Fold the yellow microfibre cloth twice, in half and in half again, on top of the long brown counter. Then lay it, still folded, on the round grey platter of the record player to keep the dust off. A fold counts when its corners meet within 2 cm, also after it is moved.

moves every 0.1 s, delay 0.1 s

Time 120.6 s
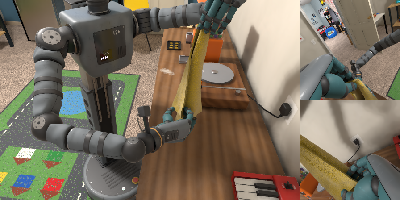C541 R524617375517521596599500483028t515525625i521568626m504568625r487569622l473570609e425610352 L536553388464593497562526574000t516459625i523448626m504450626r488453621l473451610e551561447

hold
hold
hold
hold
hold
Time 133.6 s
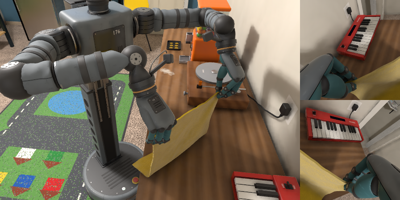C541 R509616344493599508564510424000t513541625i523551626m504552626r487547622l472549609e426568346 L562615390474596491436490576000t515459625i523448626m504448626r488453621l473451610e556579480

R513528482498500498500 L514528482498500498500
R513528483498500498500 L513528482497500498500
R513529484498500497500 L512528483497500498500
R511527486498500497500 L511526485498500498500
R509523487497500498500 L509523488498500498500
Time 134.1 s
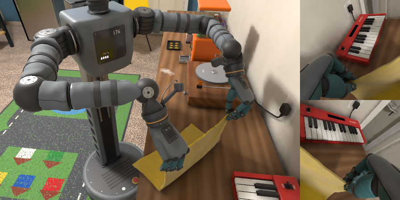C541 R517631334497600504565505424000t513541625i523551626m504552626r487547622l472549609e431577346 L571631380477596487436495577000t515459625i523448626m504448626r488453621l473451610e557585473

R507519490497500498500 L506519490497499498500
R504516493498500498500 L504515493498499498500
R502511496499500498500e516507505 L502511495498500498500
R501508497499500498500e515503504 L500508497
Re514503504 L498504499e500505493
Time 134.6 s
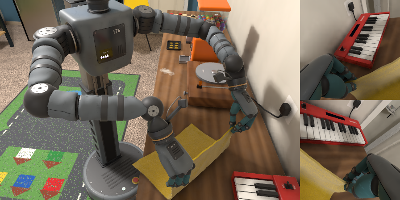C541 R521639330500600501565501424000t513541625i523551626m504552626r487547622l472549609e434580346 L574639375480596483436500577000t515459625i523448626m504448626r488453621l473451610e557588470

R498501500 L497501500
hold
hold
hold
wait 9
R493497505498500499500 L494497505498500498500
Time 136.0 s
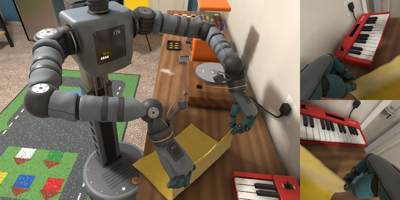C541 R521639330500600500565500424000t513541625i523551626m504552626r487547622l472549609e434581346 L574639375480596483436500577000t515459625i523448626m504448626r488453621l473451610e557588470

R488495510496500497500 L489495509496499496500
R481496517493501494500 L483495516494499494500
R476499522490501492500 L477498522492500491500
R473504526489500491500 L474504525490499489500
R472509527488500490500 L473510526489499489500
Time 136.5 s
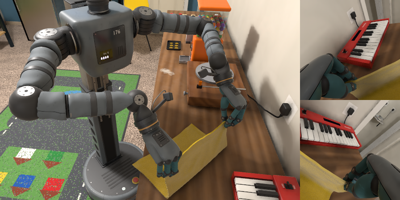C541 R512638339512598485563481425000t513541625i523551626m504552626r487547622l472549609e423583345 L566638384494595470436519575000t515459625i523448626m504448626r488453621l473451610e555589485

R474515526488500490500e496520502 L474514525489500489500
R476518524488500490500e500521503 L476517523490500489500
R477520522489500490500e502525505 L477520522490499489500e488515519
R478522521489500490500e504529507 L478522521490499488500e487520517
R479524521488500490500e507532509 L478526521490499488500e487522513
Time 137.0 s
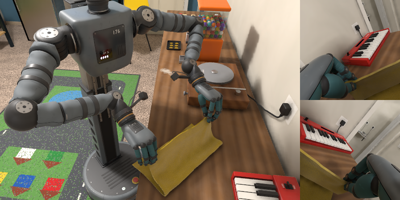C541 R500647352530589464557454432000t513541625i523551626m504552626r487547622l472549609e418596347 L555647396513586451442547567000t515458625i523448626m503448626r488453621l473451610e548595498

R480526520488500490500t505529487 L479528520490499488500e488523509
R483525516490500491500 L482525517491499490500
R487521513492500493500 L485522513493499492500
R491516509494500495500e502522512 L489517508495500493500
R494512505496500497500e499517510 L492512505497500495500
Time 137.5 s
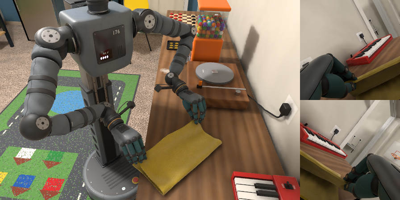C541 R493659360542576450549435442000t513541625i523551626m504552626r487547622l472549609e418611353 L548659404528574439451565557000t515458625i523448626m503448626r488453621l473451610e542606501

R495507502498500498500 L495506503
hold
hold
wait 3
L499499500
hold
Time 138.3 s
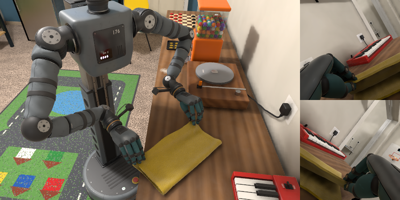C541 R492660360543574449548433443000t513541625i523551626m504552626r487547622l472549609e417613354 L547660405529573439452567557000t515458625i523448626m503448626r488453621l473451610e542607501

hold
hold
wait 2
R495506504498499499500e502509505 L497506502498500498500
R492512508497499498500e498516510 L495512504497500497500
R492514508497500497500e499516511 L494514504497500497500
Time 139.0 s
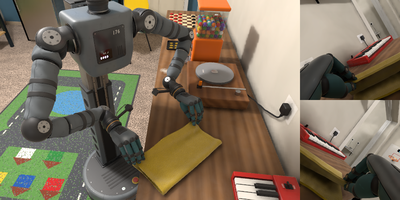C541 R491663362544573447547431445000t513541625i523551626m504552626r487547622l472549609e415617356 L546662406531571437453569555000t515458625i523448626m503448627r488453621l473451610e541609501

R493512507498500498500e500513510 L495512503498500498500
R495508505499500499500 L497508502499501499500
hold
hold
hold
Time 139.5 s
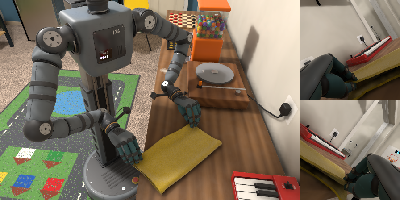C541 R489666364546571446546429446000t513541625i523551626m504552626r487547622l472549609e414620359 L546666406532569435455571554000t515458625i523448626m503448627r488453621l473451610e539611501

hold
R498500500t504525490i497487495m501493496r500502500l500502500 Lt503476490i496514494m501507496r500498501l499498500
R498499499t503508496i498500499m500504498r499511501l498509501 L498499500t501493496i498501498m500496498r499488501l498489501
Rt502488499i499515500m500516500r500521500l499520501 L498498500t501513500i499486500m500485499r499475502l498481501
R499498500501500501500t502481499i499519500m500514499r500522500l500521500 L498497500501500501500t501521500i500482500r500481500l500481500
R498497502502500502500t503478500i499521499m500515500 L498497501503500502500t502524501i499482499m501484500r501486499
R497496503503499503500t500488500i499512498l501508499 L497496502503500503500t500513500i499490499m501491500l501493499
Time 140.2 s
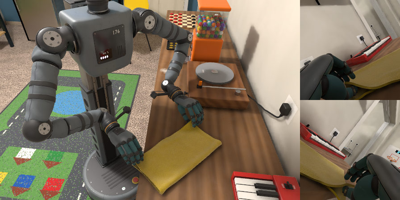C541 R489665364544573448547432444033t515523624i521571626m504570625r487571622l471572610e413619358 L546665407530572437453568556034t515478624i521429626m504430625r488430622l472430610e540610501

R495496504504500504500i500503499m500504500r500502499l501503499 L495495504504500503500t500504500i500497499m500496500l501495499
R493494506505500504500i500499500l501502500 L492493506505500504500i500501500
R491491508506500504500 L491490508506500505500
R491488509507500505500t500501500 L491488509506500505500
R491487508507500506500 L491486508507500506500
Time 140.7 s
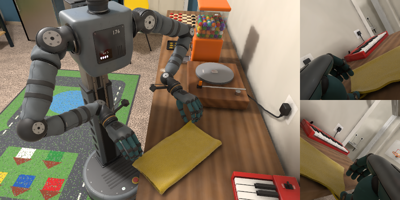C541 R486661368538581456552442438036t515521624i521572626m504572625r487572621l472575609e410617357 L542660411524580444448559562036t515479624i521428625m504428625r488428622l472426609e542603504

R493487506506500506500 L493487506507500506500
R495492504 L495492503
R497498502501500501500
hold
hold
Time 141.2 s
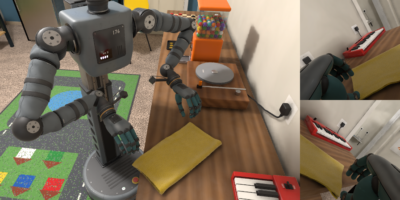C541 R484657370533586460556448435035t515522624i521572626m504572625r487572621l472575609e409615355 L541657412520584450445552565036t515479624i521428625m504428625r488428622l472426609e543598505

hold
hold
R499501499
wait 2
R499501500 L497501501
hold
L498500500
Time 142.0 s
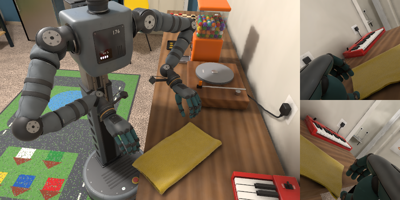C541 R485657370533586460555448435035t515522624i521572626m504572625r487572621l472575609e409615355 L540657413520584449445552565036t515479624i521428625m504428625r488428622l472426609e543598505

R499499500501498500500t500494501i500506500m500506500r500506500l500506500 L501499498501502500500t500505500i500494500m500494500r500494500l500494500
R501497499502494502500t500491501i500508500m500508500r500509500l500508500 L504495495503504501500t500508500i500491500m500491500r500491500l500493500
R503494499503489504500e499479487 L509492492505508502500l500494500
R506491499505484505500t500496500i500504500m500504500 L513489488507513502500l500496500
R508491500505483506500 L513488488508514502500i500499500
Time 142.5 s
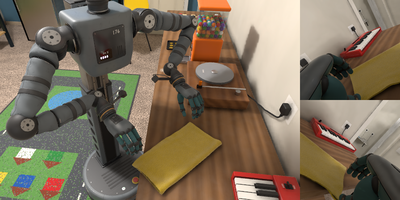C541 R486655370534588468565453440051t515514625i521579626m504579625r487580621l472582610e406606351 L544655410513587453451547573051t515486624i521420625m504420626r488420622l472419609e545591505

R508493502504485505500 L510490490506513501500
R508494503503487504500 L508492492505512501500
R508495503503487504500 L509494493505511501500
R508496503503487504500 L508494492505510500500
R507497502502489504500 L504497493504510500500
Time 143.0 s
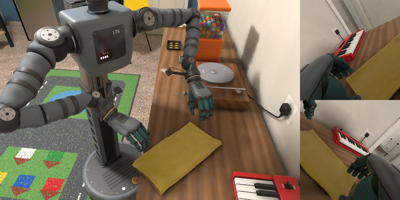C541 R492651371532593484584464458052t515513625i521580626m504580625r487581621l472582609e403596348 L550650405501593462469536588052t515487624i521420625m504419626r488419622l472417609e547586505

R506497503501491503500e516486494 L501498495503509500500
R506498504501491503500e516487494 L501499495503508500500
R506499504501491503500 L501499495503508500500
R507498504501492503500 L501498494503509499500
R506498504501492503500 L500498493503509499500
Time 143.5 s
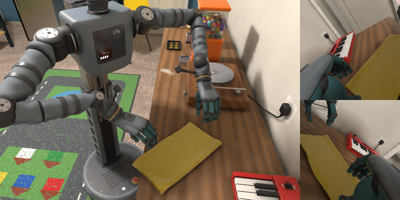C541 R497650373528596492592471473052t515513625i521580626m504580625r487581621l472582609e406589346 L553648401495595468484531594052t515487624i521420625m504419626r488419622l472417609e549585501

R508498505501490504500 L501498493504509499500
R512498508501487505500 L503497492504512498500
R515498509501485505500 L505497490504515498500
R516499510500485506500 L505497489504515498500
R522499515500481507500e552466503 L506497488505518497500
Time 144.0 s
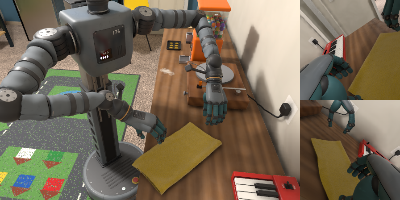C541 R505649378518598500598482498052t515513625i521580626m504580625r487581621l472582609e417580344 L558647396491597477509523597052t515487624i521420625m504419626r488419622l472417609e553586493

R530500521500476509500 L508499486506524496500
R528500518499479507500 L507500488505522496500
R517500512499488504500e544475518 L502500493502513498500
R507501509499493502500 L498500497501507498500
R504502509500494501500 L497500498501506498500
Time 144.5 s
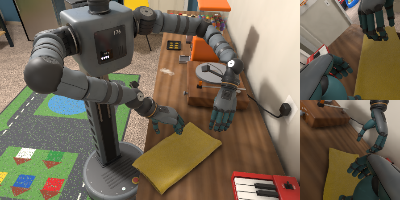C541 R517648385507600502596493528052t515513625i521580626m504580625r487581621l472582609e441563350 L562647392490599487538516591052t515487624i521420625m504419626r488419622l472417609e555590480

R504503510500495502500 L499501498501506498500
R504505511500495503500 L500502497501505499500
R506504510500494502500 L500502497501505499500
R511503509498495499500e523504513 L500501498501506499500
R510502507498496500500e503535491 L499501498501506498500
